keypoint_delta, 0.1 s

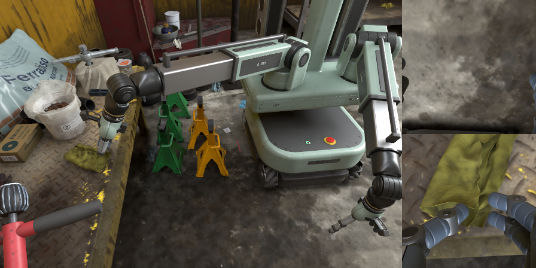R -335 537 519, -48 88 -5, -6 2 100, 19, tips 0 -9 146, 12 28 147, -12 27 146. L 499 828 389, 0 100 0, -100 0 -8, 126, tips 0 75 145, 12 -74 147, -12 -74 147. Camera 1024, -3 68 73, 100 4 0

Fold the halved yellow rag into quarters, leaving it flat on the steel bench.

R499491489495499509497498500t500500500i500500500m500500500 L500500500
